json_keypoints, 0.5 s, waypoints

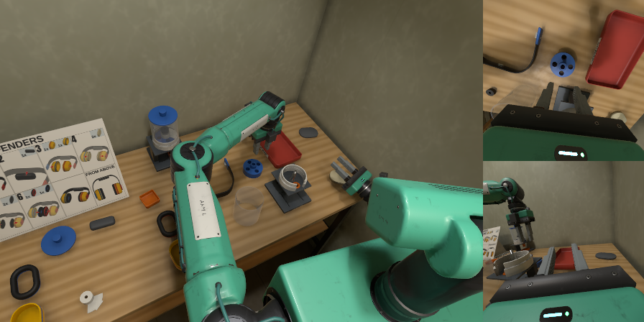R 570 -333 142, 88 45 18, 45 -89 0, 33. L 688 -67 152, -1 0 -100, 26 -96 0, 40. Base. Camera 10 311 995, 58 -26 -77, -29 -95 10
{"right": {"points": [464.5, -386.9, 120.4, 557.8, -309.9, 141.8, 581.7, -357.1, 141.9]}, "left": {"points": [688.7, -66.7, 272.1, 695.5, -96.2, 152.1, 679.7, -38.2, 152.1]}, "base": [0.0, 0.0, 0.000]}

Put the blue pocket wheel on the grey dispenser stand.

{"right": {"points": [464.6, -387.0, 120.3, 557.9, -309.8, 141.6, 581.9, -357.1, 141.7]}, "left": {"points": [703.7, -56.1, 184.1, 710.7, -85.4, 64.1, 694.4, -27.4, 64.1]}}
